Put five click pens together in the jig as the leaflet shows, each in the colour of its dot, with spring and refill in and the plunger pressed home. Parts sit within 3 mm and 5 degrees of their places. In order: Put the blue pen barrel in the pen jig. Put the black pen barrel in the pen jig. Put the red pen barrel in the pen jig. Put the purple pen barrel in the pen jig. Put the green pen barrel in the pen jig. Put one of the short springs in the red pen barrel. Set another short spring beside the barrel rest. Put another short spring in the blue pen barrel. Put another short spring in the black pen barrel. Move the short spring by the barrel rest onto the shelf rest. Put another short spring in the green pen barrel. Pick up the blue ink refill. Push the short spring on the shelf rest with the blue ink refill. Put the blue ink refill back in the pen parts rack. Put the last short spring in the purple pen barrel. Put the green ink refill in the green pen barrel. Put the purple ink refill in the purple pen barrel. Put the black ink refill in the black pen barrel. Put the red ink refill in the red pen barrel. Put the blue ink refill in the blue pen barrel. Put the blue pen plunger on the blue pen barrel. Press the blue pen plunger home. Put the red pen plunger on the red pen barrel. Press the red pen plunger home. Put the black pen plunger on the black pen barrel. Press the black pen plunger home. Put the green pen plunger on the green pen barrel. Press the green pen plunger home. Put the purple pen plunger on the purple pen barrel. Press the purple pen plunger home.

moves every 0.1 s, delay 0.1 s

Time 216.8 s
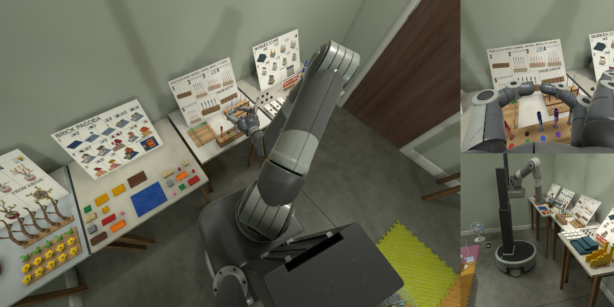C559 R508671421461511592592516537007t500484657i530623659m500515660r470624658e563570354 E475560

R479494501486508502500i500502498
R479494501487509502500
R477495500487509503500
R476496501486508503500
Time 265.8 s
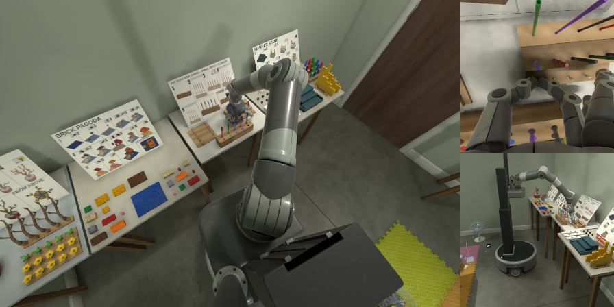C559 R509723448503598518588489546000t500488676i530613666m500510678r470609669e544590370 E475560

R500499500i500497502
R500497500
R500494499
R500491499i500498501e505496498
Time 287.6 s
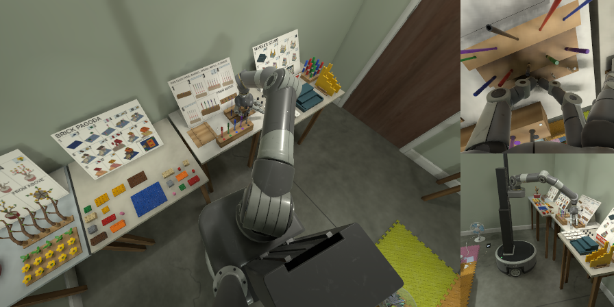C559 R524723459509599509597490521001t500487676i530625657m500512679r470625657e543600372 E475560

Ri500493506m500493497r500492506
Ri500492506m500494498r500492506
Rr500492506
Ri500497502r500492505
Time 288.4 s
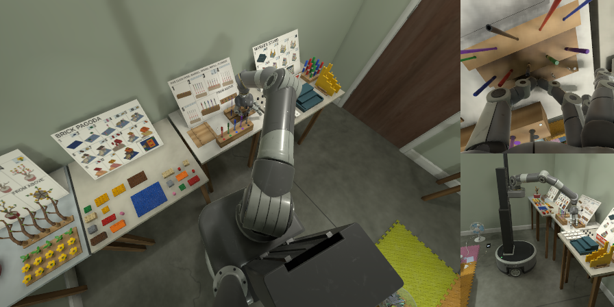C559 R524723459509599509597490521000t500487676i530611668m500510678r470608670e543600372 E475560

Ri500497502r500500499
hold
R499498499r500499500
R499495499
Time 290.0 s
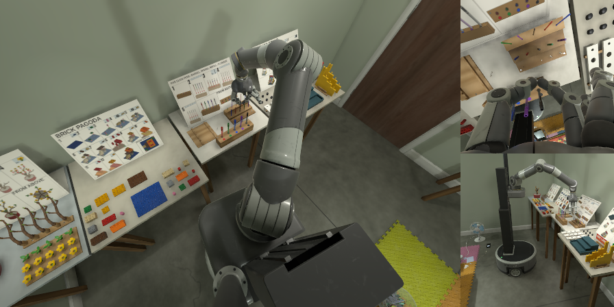C559 R518689450509599511597489521000t500488676i530606671m500510679r470605671e545572362 E475560

R485488463499499500500
R485495462
R488498464499499500500
R490499468
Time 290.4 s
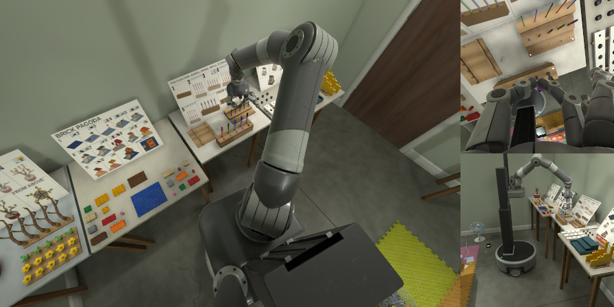C559 R512682435509599511597489523000t500488676i530606671m500510679r470605671e546559354 E475560

R492502473
R494505480
R497508487e503500499
R499508492
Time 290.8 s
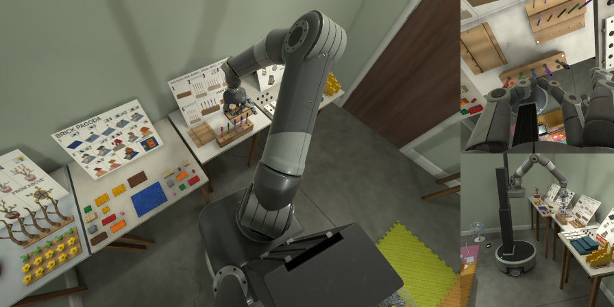C559 R508683423509599511597489523000t500488676i530606671m500510679r470605671e545553350 E475560

R500505497
hold
hold
hold
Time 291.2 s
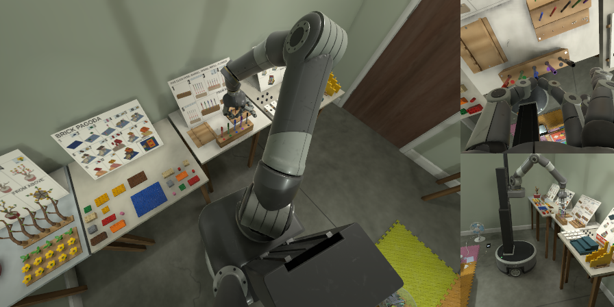C559 R508685421509599510597489523000t500488676i530606671m500510679r470605671e545554350 E475560

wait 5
R500502499
R499504498
R499504498
R500503499
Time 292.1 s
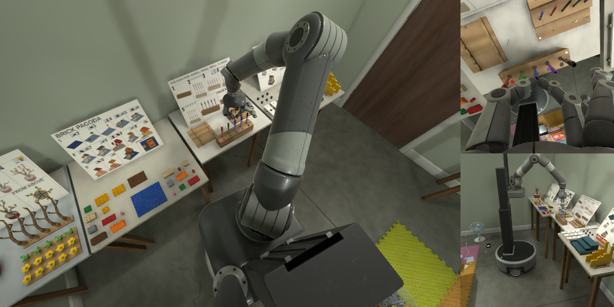C559 R508686421509599510597489523000t500488676i530606671m500510679r470605671e545554350 E475560

hold
hold
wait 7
R501501500
hold
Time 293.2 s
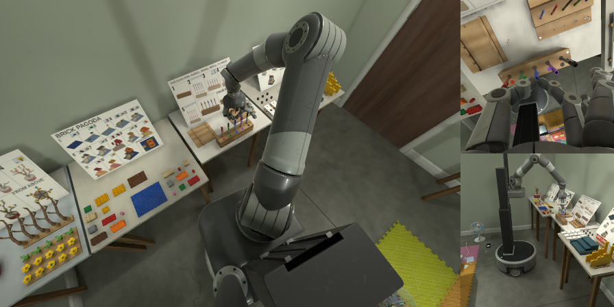C559 R508687420509599510597489523000t500488676i530606671m500510679r470605671e545554350 E475560

hold
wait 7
R500503500
R500505500e500505500
Rt500503499m500492496
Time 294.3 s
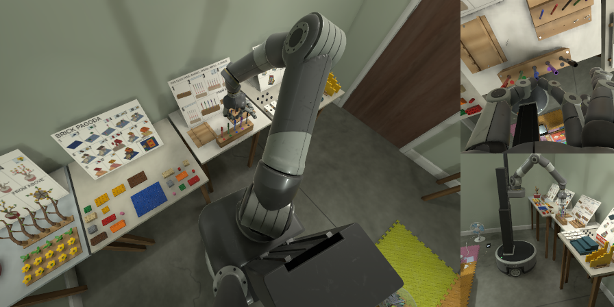C559 R508688420509599510597489523000t500488676i530606671m500510679r470605671e545555351 E475560

hold
hold
hold
hold
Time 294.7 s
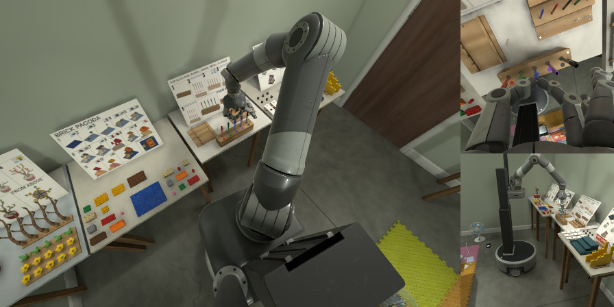C559 R508687420509599510597489523000t500487676i530606671m500510678r470605671e545555351 E475560

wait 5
R500502500
R500504500e500504500
R500504500e501505500
hold
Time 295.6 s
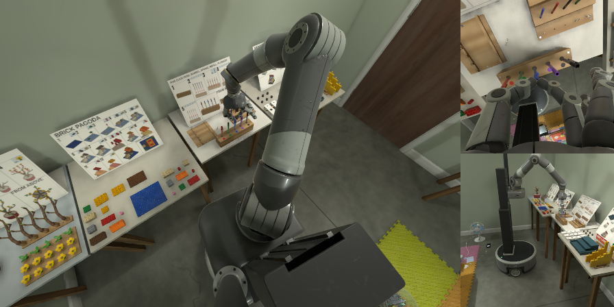C559 R508688420509599510597489523000t500487676i530606671m500510678r470605671e545555351 E475560

Rm500494498
hold
hold
hold
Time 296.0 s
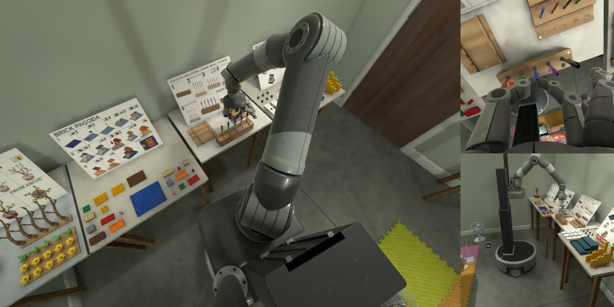C559 R508688420509599510597489523000t500487676i530606671m500510678r470605671e546555351 E475560

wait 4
Rt500503499m500496498
Rt500501500m500499500
Rt500499500m500501500
Rt500497500m500502500
Rt500496500m500504500
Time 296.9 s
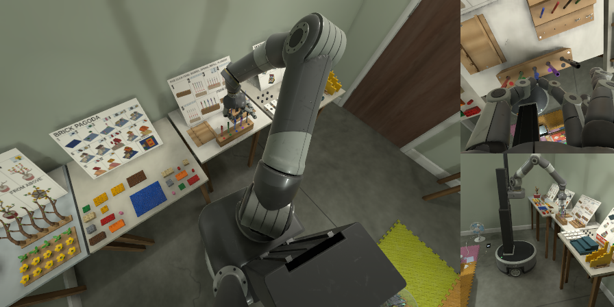C559 R508688420509599510597489523001t500487676i530606671m500511679r470605671e546555351 E475560

Rt500496500
Ri500505497m500503500r500506497
Ri500512492r500512493
Ri500514490r500513491
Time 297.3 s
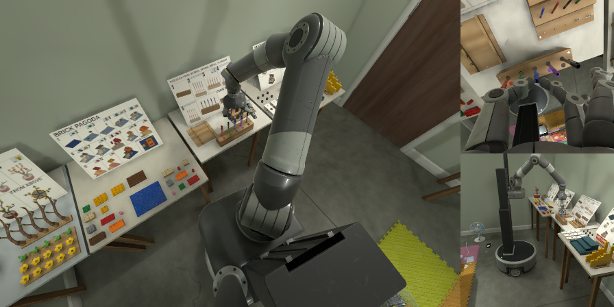C559 R508688420509599510597489523009t500483676i530607670m500515679r470606670e546555351 E475560

Ri500512491r500511491
Ri500508493r500508493
Ri500505496r500506495
Ri500503497
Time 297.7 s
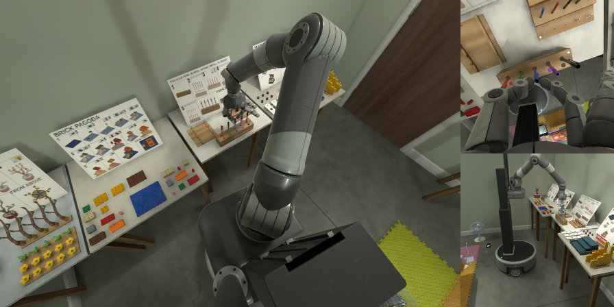C559 R508688420509599510597489523010t500482676i530621660m500515678r470621660e546555351 E475560

hold
Rr500501499
hold
Ri500503497
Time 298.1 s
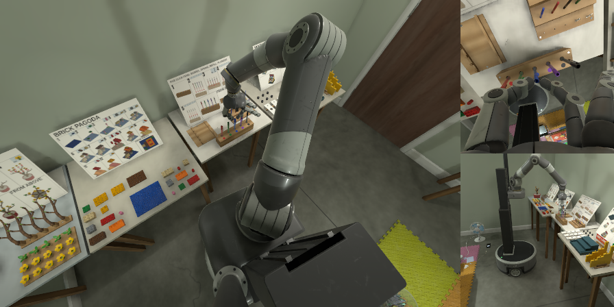C559 R508688420509599510597489523010t500482676i530620661m500515678r470624657e546555351 E475560

Ri500503497
Ri500503497
Ri500503497
R500497501i500506494
R502489505
R505484512
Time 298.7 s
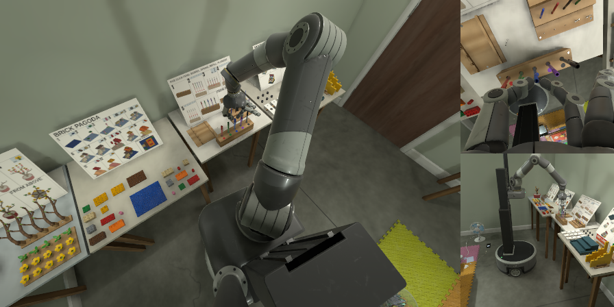C559 R508686421509599510597489523010t500482676i530618663m500515678r470625657e546555350 E475560

R512490523
R518498533500501500500
R521500537
R520499537500501500500
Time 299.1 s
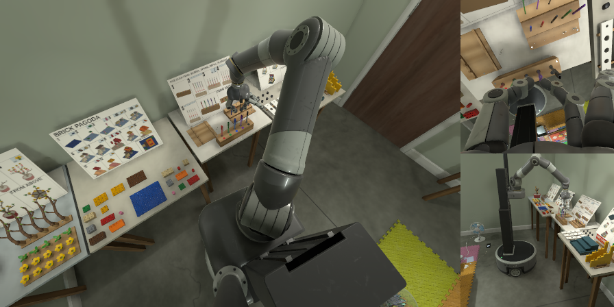C559 R514683432509599510597489523010t500482676i530619662m500515678r470625657e547557352 E475560

R519501536e504524515
R518505537500501500500e503527516
R518509536e500528517
R517513534501501500500e498529517
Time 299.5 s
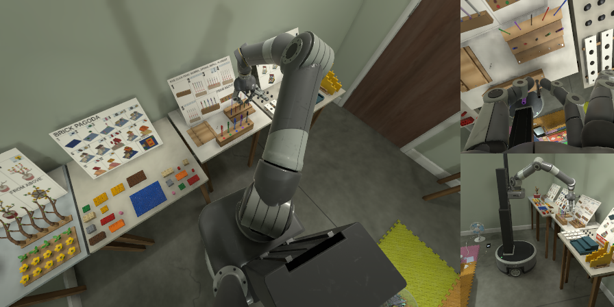C559 R522684448508599509597490521010t500482676i530619662m500515678r470625657e548568359 E475560

R517519532e497533517
R516525528501501499500e496534516
R512532519e497533513
R508536512
